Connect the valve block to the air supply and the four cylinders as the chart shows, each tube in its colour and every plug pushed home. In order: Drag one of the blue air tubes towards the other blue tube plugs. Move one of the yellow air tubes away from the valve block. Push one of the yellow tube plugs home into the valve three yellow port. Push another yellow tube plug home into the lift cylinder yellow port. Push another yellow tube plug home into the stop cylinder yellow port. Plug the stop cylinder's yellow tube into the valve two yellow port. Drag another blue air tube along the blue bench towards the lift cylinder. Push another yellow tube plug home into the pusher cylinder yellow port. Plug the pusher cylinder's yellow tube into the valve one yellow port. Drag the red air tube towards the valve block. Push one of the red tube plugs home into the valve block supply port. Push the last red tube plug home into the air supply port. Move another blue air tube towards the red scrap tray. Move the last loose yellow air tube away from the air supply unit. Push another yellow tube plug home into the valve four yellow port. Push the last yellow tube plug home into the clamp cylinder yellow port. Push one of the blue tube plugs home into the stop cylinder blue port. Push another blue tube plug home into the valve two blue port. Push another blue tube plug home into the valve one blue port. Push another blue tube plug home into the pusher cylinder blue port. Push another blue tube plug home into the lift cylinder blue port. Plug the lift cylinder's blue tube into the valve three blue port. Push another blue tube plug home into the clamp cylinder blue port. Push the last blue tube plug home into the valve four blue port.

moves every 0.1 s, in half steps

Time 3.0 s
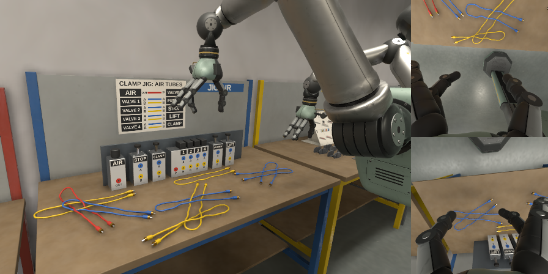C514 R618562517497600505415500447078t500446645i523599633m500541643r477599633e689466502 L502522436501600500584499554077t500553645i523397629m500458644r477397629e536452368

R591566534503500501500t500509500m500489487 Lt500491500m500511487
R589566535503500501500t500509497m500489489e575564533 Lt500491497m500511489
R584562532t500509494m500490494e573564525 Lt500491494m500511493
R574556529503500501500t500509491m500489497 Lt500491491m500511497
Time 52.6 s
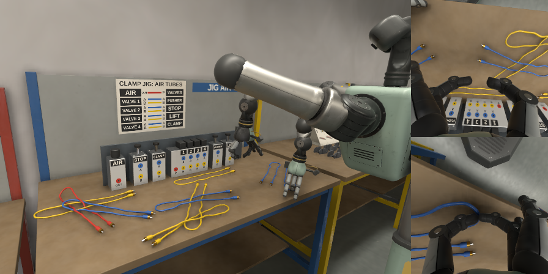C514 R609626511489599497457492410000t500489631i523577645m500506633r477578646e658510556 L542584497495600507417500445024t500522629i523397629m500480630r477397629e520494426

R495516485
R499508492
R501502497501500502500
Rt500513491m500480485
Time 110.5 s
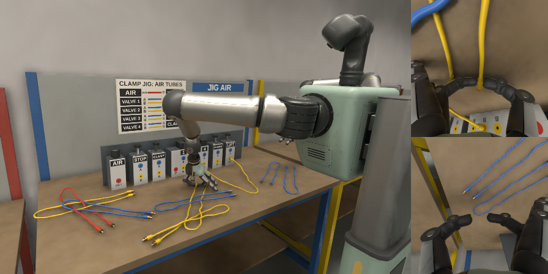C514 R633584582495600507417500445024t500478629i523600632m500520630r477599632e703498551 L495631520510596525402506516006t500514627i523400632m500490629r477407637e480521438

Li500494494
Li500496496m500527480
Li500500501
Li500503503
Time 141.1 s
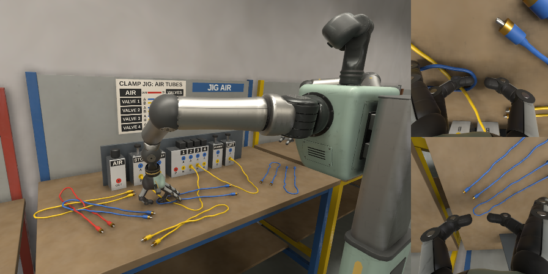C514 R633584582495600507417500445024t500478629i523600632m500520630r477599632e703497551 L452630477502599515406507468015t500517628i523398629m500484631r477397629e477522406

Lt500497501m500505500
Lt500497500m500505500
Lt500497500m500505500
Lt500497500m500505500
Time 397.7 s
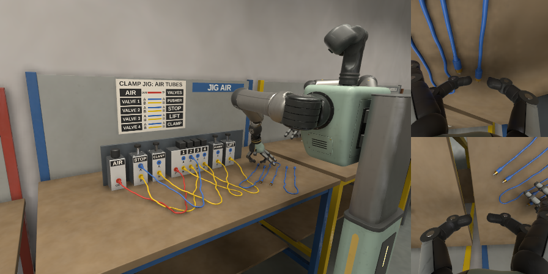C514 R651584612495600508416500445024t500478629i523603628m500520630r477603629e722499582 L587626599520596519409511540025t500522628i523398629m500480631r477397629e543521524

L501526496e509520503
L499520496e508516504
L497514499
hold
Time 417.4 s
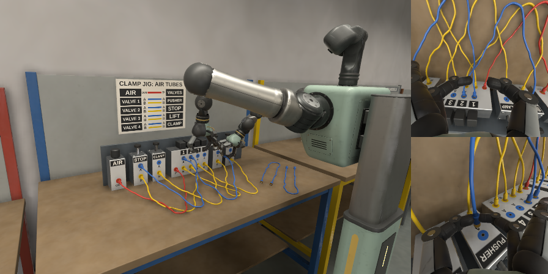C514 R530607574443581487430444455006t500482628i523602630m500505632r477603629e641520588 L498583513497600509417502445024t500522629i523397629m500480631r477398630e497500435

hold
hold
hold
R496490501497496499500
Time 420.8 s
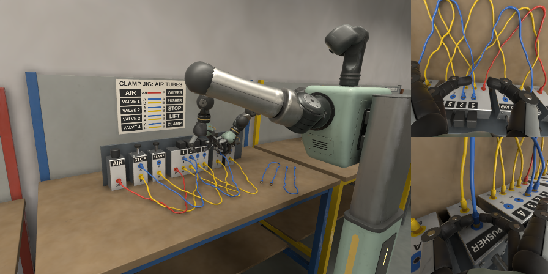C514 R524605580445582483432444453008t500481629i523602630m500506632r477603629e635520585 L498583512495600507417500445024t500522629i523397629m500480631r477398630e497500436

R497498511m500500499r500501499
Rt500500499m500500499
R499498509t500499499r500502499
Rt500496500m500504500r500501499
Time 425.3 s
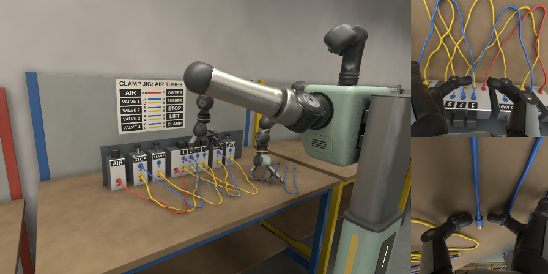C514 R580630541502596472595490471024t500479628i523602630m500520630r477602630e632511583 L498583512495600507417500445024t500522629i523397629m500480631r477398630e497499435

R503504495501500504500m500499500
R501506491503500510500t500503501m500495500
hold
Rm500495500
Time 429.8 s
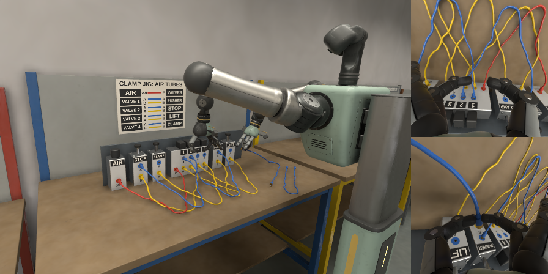C514 R559597572465591476462463415006t500486627i523603629m500510630r477602630e657509593 L498583512495600507417500445024t500522629i523397629m500480631r477398630e497499435

R482508535482552510500
R480512536483550512500
R478518536485550513500e526542511
R480526536489542512500e517540507
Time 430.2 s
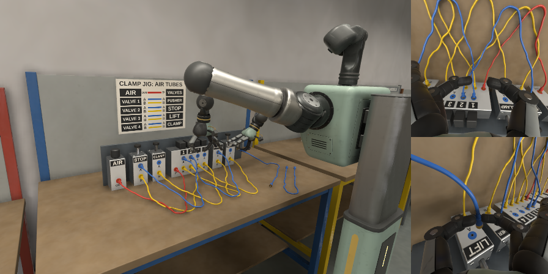C514 R553601581448584482435448444006t500486627i523603629m500510630r477602630e663519595 L498583512495600507417500445024t500522629i523397629m500480631r477398630e497499435

R480532536493532511500e505538503
R484532528496522508500
R489524518497512505500
R496514508499506503500
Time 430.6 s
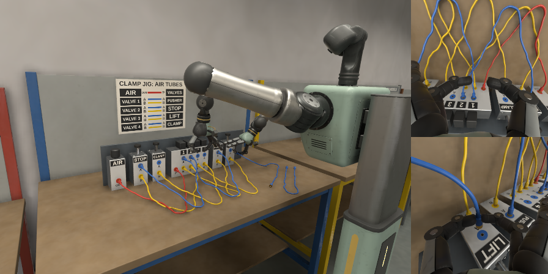C514 R550607587443581487431444455006t500486627i523603629m500510630r477602630e663525596 L498583512495600506417500445024t500522629i523397629m500480631r477398630e497499435

hold
hold
hold
hold
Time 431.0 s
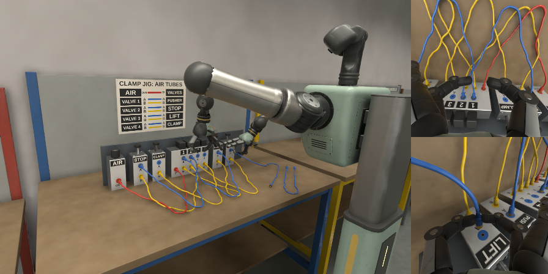C514 R550607587442581488430444455006t500486627i523603629m500510630r477602630e663526596 L498583512495600507417500445024t500522629i523397629m500480631r477398630e497499435

R497492505497494497500
R492486509492490494500
R491488511494492495500
R492496513
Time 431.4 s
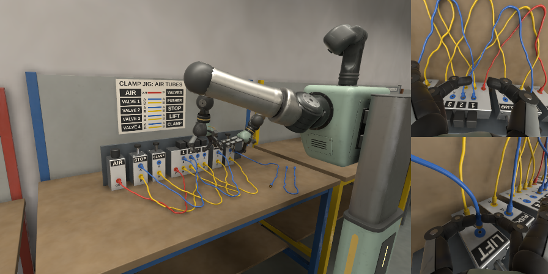C514 R548606589446582482431444453006t500486627i523603629m500510630r477602630e660524595 L498583512495600506417500445024t500522629i523397629m500480631r477398630e497499435

R492498513
R495498512
R497498509
R498498507
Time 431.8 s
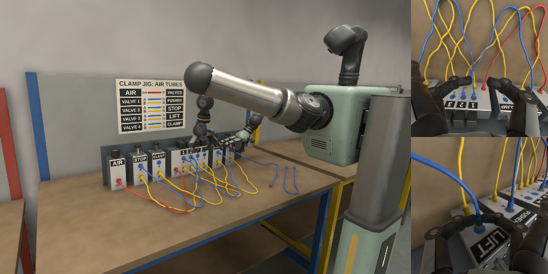C514 R546606591446582482431444454006t500486627i523603629m500510630r477602630e657524594 L498583512495600506417500445024t500522629i523397629m500480631r477398630e497499435

hold
hold
R496498508
R493496511
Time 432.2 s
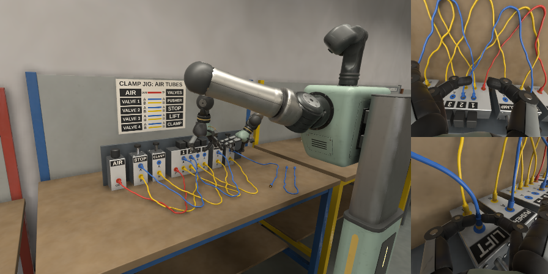C514 R546606592446582482431444453006t500486627i523603629m500510630r477602629e657525594 L498583512495600507417500445024t500522629i523397629m500480631r477398630e497499435

R493496513501502502500
R494496514
R493496517
R491496518
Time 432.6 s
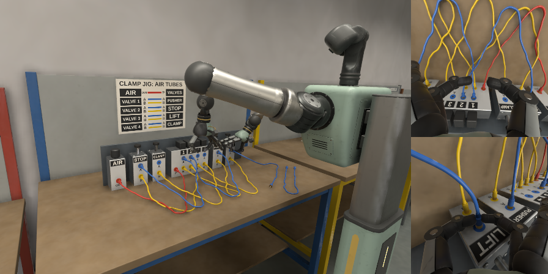C514 R545606593446582482431444454006t500486627i523603629m500510630r477602629e656525594 L499583512495600507417500445024t500522629i523397629m500480631r477398630e497499435

hold
hold
hold
hold
Rt500513492i500500501m500478485
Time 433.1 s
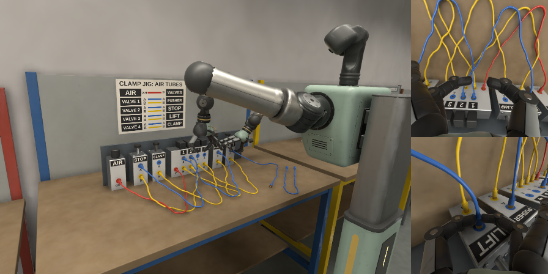C514 R545606593446582482431444454006t500486627i523603629m500509630r477602629e656525594 L498583512495600507417500445024t500522629i523397629m500480631r477398630e497499435

R498494507t500505498m500491496r500501499
Rt500499500m500499500r500501500
R498496507i500499500m500501500
R499496504t500499499
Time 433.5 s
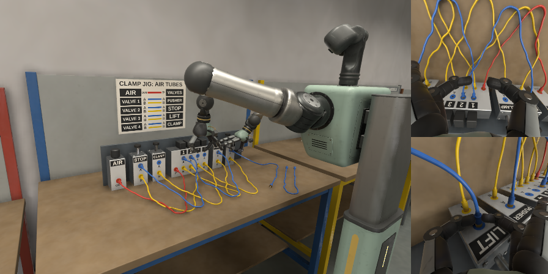C514 R545606594445582483431444454009t500484628i523601630m500511631r477602630e656525594 L498583512495600506417500445024t500522629i523397629m500480631r477398630e497499435

Ri500501499r500500501
Rt500497500i500500499m500502500r500501500
R505496496t500493501m500509500r500499501
R515484495500496500500t500491501i500502498m500511500r500499500
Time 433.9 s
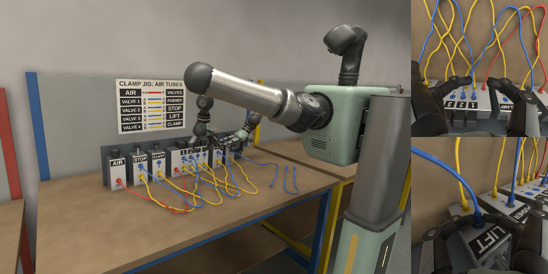C514 R544605594445582482431444454014t500481627i523598634m500513631r477602629e656525594 L498583512495600507417500445024t500522629i523397629m500480631r477398630e497499435

R527470493501488497500t500494501i500502498m500507500r500500499
R543460478505472494500t500498501r500501499
R554458458508458493500t500502501e510446499
R555470441512448492500e501446496
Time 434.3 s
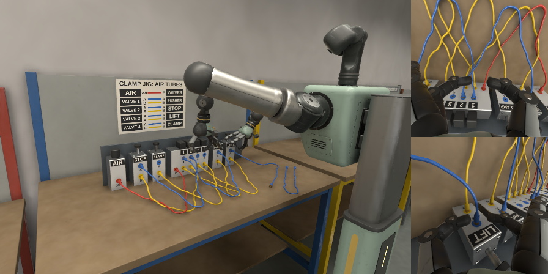C514 R553598588452584475440448440026t500476628i523596635m500520631r477603629e660517595 L498583512495600506417500445024t500522629i523397629m500480631r477398630e497500435

R549482430514440491500
R547494424515436493500
R545500425515438495500
R547508424516438497500
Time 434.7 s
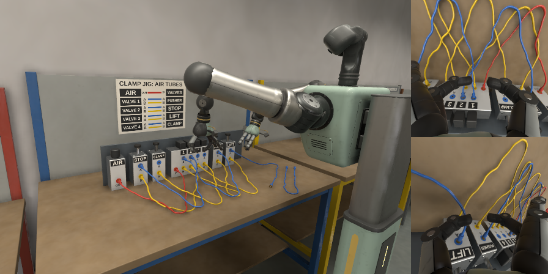C514 R563596572469589468472459413024t500478629i523596635m500520631r477603629e658508593 L498583512495600506417500445024t500522629i523397629m500480631r477398630e497500435

R546510427517438501500
R546512427518438503500e475472487
R546514427516438503500e474468485
R546514427514438506500e477474486
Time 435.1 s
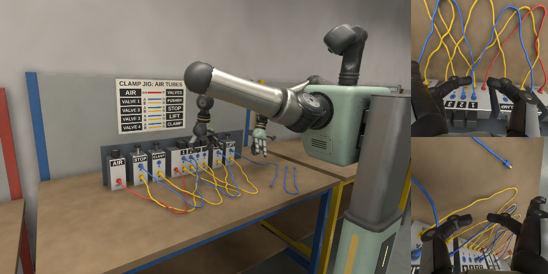C514 R573599556483593468517471406024t500478629i523596635m500520631r477603629e654502591 L498583512495600507417500445024t500522629i523397629m500480631r477398630e497499435

R546512427515438508500
R546510427513438508500
R547512429512438511500
R545512429510440512500
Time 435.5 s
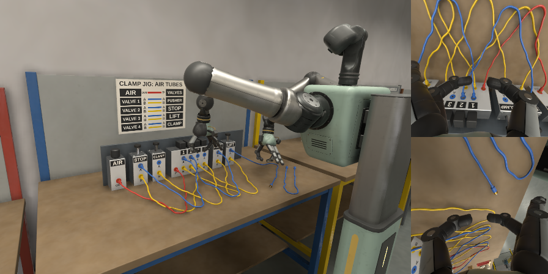C514 R581602543490596472555482418024t500478629i523596635m500520631r477603629e650498588 L498583512495600506417500445024t500522629i523397629m500480631r477398630e497499435

R542512434508444512500
R534520447506450513500e478496490
R526528462503458510500
R513532481502472506500
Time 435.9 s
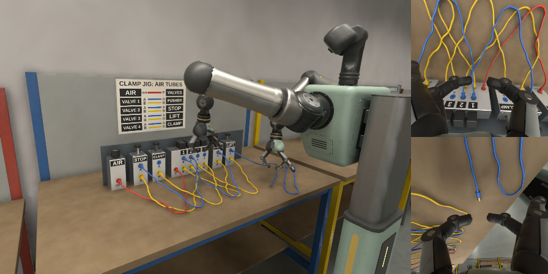C514 R589607529493596474586493449024t500478629i523596635m500520631r477603629e645497586 L498583512495600507417500445024t500522629i523397629m500480631r477398630e497499435

R506532492501484504500
R504518499
hold
hold
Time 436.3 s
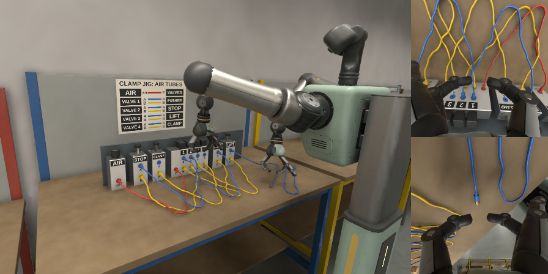C514 R590612528493596474589495455024t500478629i523596635m500520631r477603629e643500586 L498583512495600506417500445024t500522629i523397629m500480631r477398630e497499435

hold
R502500499
hold
hold
hold
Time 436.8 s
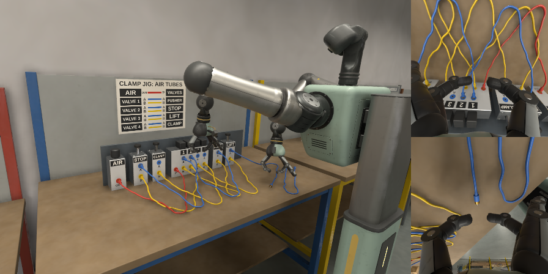C514 R590612528493596474589495455024t500478629i523596635m500520631r477603629e643500586 L498583512495600507417500445024t500522629i523397629m500480631r477398630e497499435

R502512499
R501526497
R501540497
R501546497
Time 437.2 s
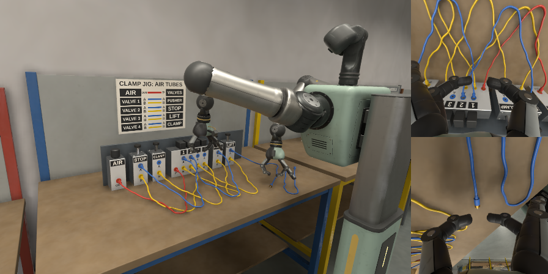C514 R589617528493596474589494455024t500478629i523596635m500520631r477603629e641504586 L498583512495600507417500445024t500522629i523397629m500480631r477398630e497499435

R501546497
R501542497
R501534497
R502528499e491518499
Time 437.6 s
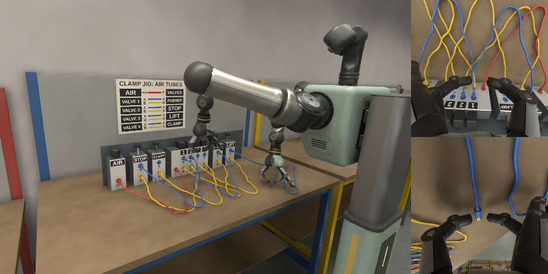C514 R589627528493596474589494455024t500478629i523596635m500520631r477603629e638512586 L498583512495600506417500445024t500522629i523397629m500480631r477398630e497499435

R504522499e491510497
R502514499e496510499
R502508499i500505496
Ri500505496
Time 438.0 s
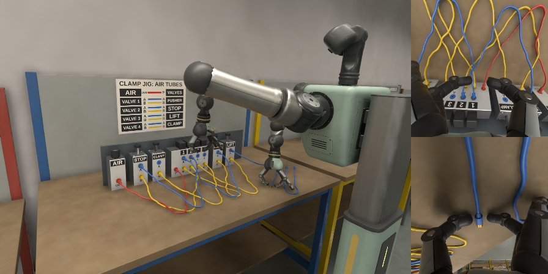C514 R589630528493596474589494455023t500479628i523598633m500520631r477603629e637513586 L498583512495600507417500445024t500522629i523397629m500480631r477398630e497499435

Rt500499501i500505496
hold
Rt500500501i500503497m500498500
R506502500t500503501i500502498m500495500
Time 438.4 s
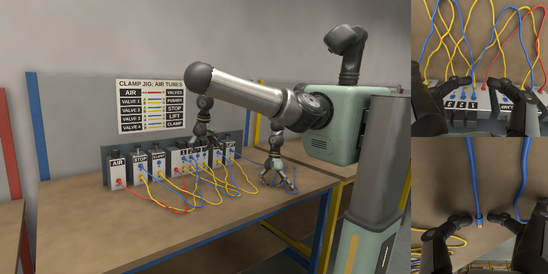C514 R589630528493596475589495455023t500479628i523601630m500520631r477603629e637513586 L498583512495600507417500445024t500522629i523397629m500480631r477398630e497499435

R506502500501500502500i500501499
Rt500504501m500495500
Rt500503501m500495500
R504502501t500503501m500495500
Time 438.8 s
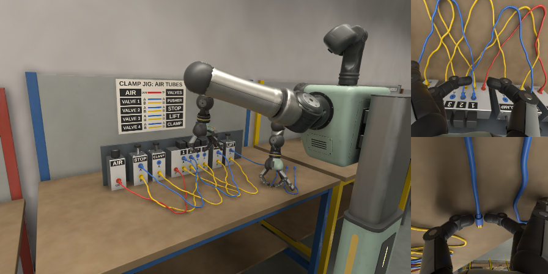C514 R589630528492596475589496455014t500483628i523601630m500514631r477603629e638513586 L498583512495600506417500445024t500522629i523397629m500480631r477398630e497499435

Rt500503501m500495500
Rt500503501m500495500
Rt500502499m500494497r500499501
Rt500509494i500498501m500483488r500495504
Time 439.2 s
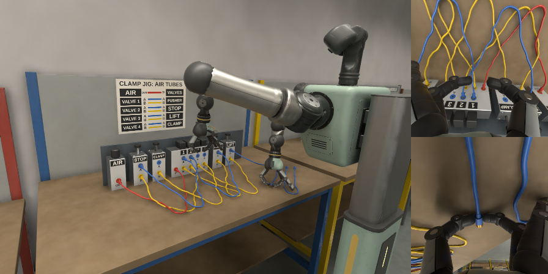C514 R589630528492596475589496455010t500484629i523601630m500511631r477602629e638513586 L498583512495600507417500445024t500522629i523397629m500480631r477398630e497499435

Rt500515489i500495504m500474479r500494505
Rt500517488i500492506m500473477r500494505
Rt500518489i500491507m500472479r500494505
Ri500491507r500494505
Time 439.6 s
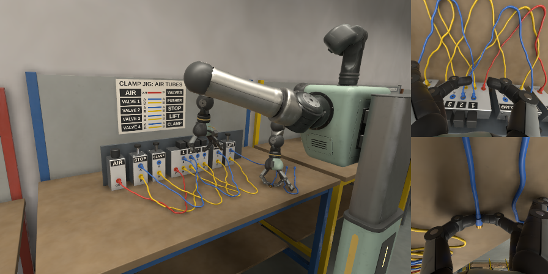C514 R590630528493596474589494455007t500485627i523598633m500510629r477596634e637513586 L498583512495600507417500445024t500522629i523397629m500480631r477398630e497499435

Rr500493505
Ri500503498m500472478r500506495
Ri500505495r500511491
Ri500507494
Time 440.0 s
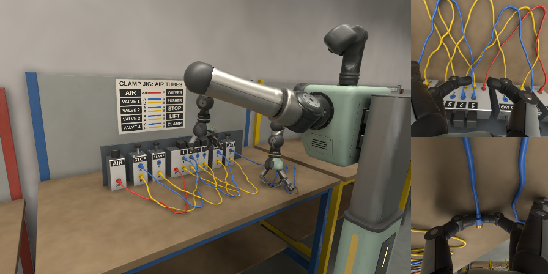C514 R589630528494596474589494455006t500486628i523599633m500510630r477594636e637513586 L498583512495600507417500445024t500522629i523397629m500480631r477398630e497499435

hold
hold
Ri500500499
Ri500497502
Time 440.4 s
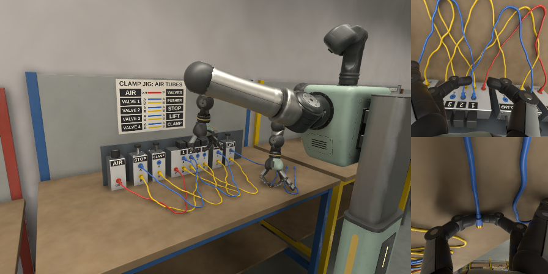C514 R589630528492596475589495455006t500486628i523604628m500510630r477603629e637513586 L498583512495600506417500445024t500522629i523397629m500480631r477398630e497499435

hold
hold
hold
R503478501499504498500 L489498491
R500450500499510498500 L474500479501500502500
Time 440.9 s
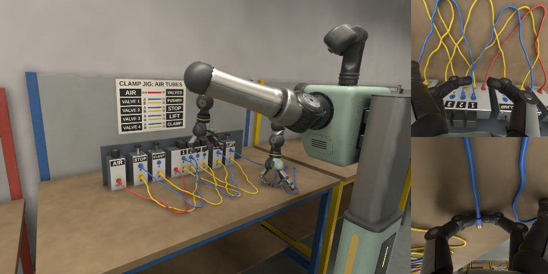C514 R589630528492596475589495455006t500486628i523601630m500510630r477603629e638512586 L498583512495600507416500445024t500522629i523397629m500480631r477398630e497500435

R488424502499520498500 L458500467
R474412504499530496500e515444495 L450500461
R447418512499542496500e503454491 L451498463
R426436519498554494500e488474487 L458498467
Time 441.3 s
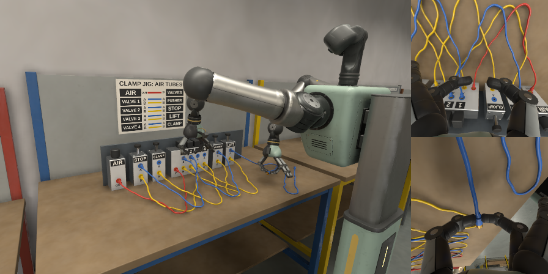C514 R582611530489596476576493436006t500486628i523601630m500510630r477603629e641502585 L487583504495600507417500445024t500522629i523397629m500480631r477398630e497504427

R414454521496560495500e474492483 L470500478500502500500
R410464522494560495500e469500482 L481500485
R414472521492558494500 L491498490
R414478519490558495500
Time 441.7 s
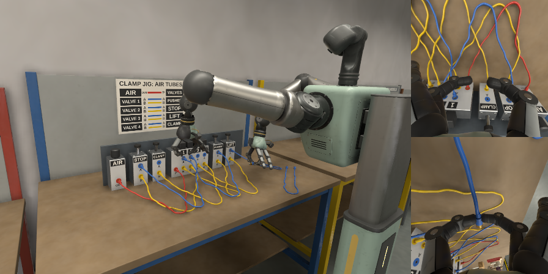C514 R563603535483596478540486409006t500486628i523601630m500510630r477603629e635501582 L481584500495600507416500446024t500522629i523397629m500480631r477398630e498506424

R414480519488560495500
R414482521484558497500 L504498501
R416484520485558498500
R414484521485558500500
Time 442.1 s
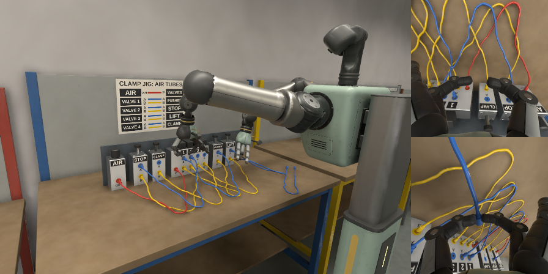C514 R546600539478595477502477403006t500486628i523601630m500510630r477603629e628507579 L481584500495600507416500446024t500522629i523397629m500480631r477398630e498506424

R412486521484558503500
R414488521485558505500e469528481
R418494520483556507500e474532483
R418502520483556512500e473540481
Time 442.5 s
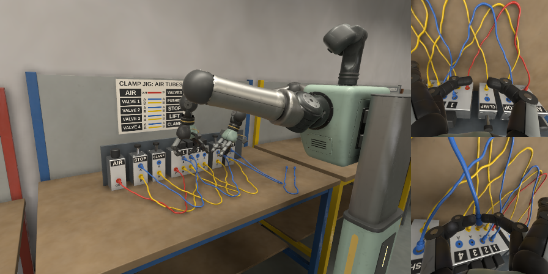C514 R524597544464591478457463417006t500486628i523601630m500510630r477603629e621514575 L481584500495600507416500446024t500522629i523397629m500480631r477398630e498505424

R419510521481556514500
R421514523482554516500
R433526527486546515500
R450532528490536514500
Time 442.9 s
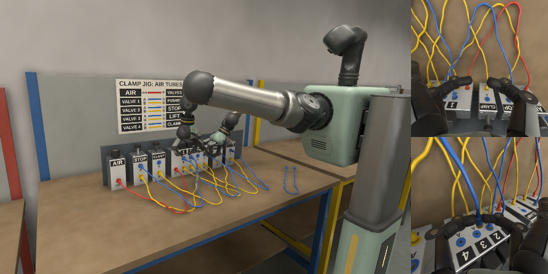C514 R506601549448584483434449445006t500486628i523601630m500510630r477603629e616524571 L481584500495600507416500446024t500522629i523397629m500480631r477398630e498506424

R470532526495524510500
R485526519500514506500
R495514510
hold
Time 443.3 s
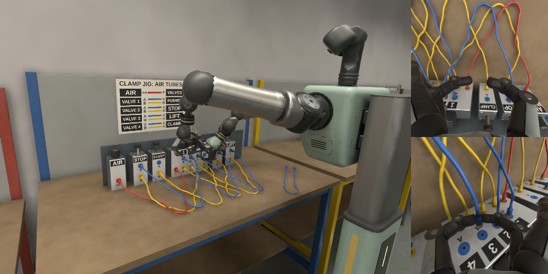C514 R501607554443581488430444455006t500486628i523601630m500510630r477603629e615530569 L481584500495600507416500446024t500522629i523397629m500480631r477398630e498506424

hold
hold
hold
R499494504495494497500
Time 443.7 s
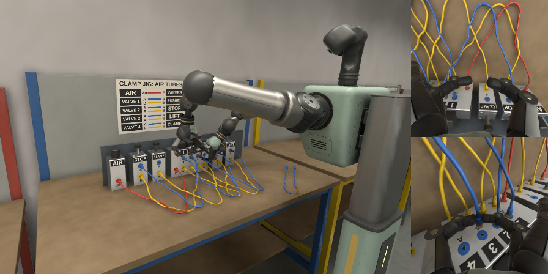C514 R501607554443581488430444455006t500486628i523601630m500510630r477603629e615530570 L481584500495600507416500446024t500522629i523397629m500480631r477398630e498506424

R494492508490490495500
R490492514492492496500
R491496518
R491496519
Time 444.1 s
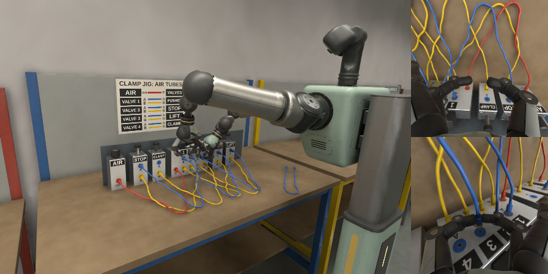C514 R498606557446582481431444454006t500486628i523601630m500510630r477603629e612530566 L481584500495600507416500446024t500522629i523397629m500480631r477398630e498506424

R493496517
R495496512
R498498507
R500498506500502500500
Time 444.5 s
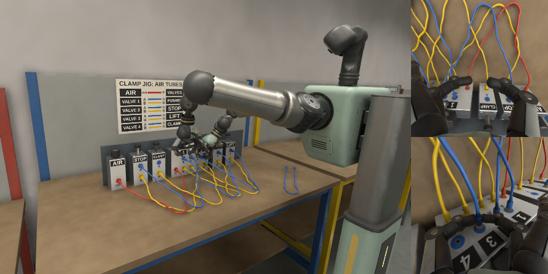C514 R497606559446582481431444454006t500486628i523601630m500510630r477603629e610530563 L482584500495600507416500446024t500522629i523397629m500480631r477398630e498506424

hold
hold
R499498509
R495498512
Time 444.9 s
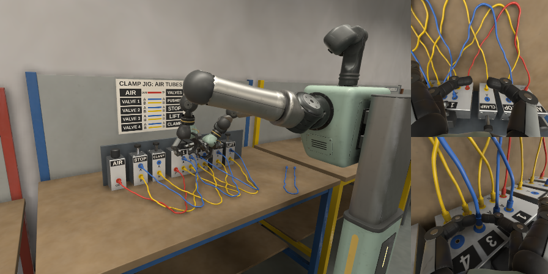C514 R497606560446582481431444454006t500486628i523601630m500510630r477603629e609530562 L481584500495600507416500446024t500522629i523397629m500480631r477398630e498506424

R494498514
R495498516
R493498519
R493498519
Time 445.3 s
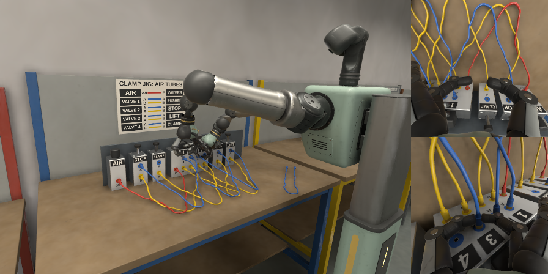C514 R496606561446582481431444454006t500486627i523601630m500510630r477604628e608530560 L482584500495600507416500446024t500522629i523397629m500480631r477398630e498506424

Ri500494506r500501498
Rr500502498
Ri500495504r500501499
Ri500502498r500499501
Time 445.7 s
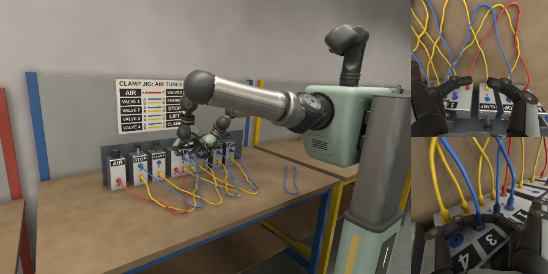C514 R496606561446582481431444454006t500486627i523595636m500509630r477604627e607531560 L482584500495600507416500446024t500522629i523397629m500480631r477398630e498506424

Rt500513492i500503497m500478484r500501499
R498496513t500505498i500504497m500491496r500501499
R499496511t500499500i500502498m500499500r500500499
Rm500500501
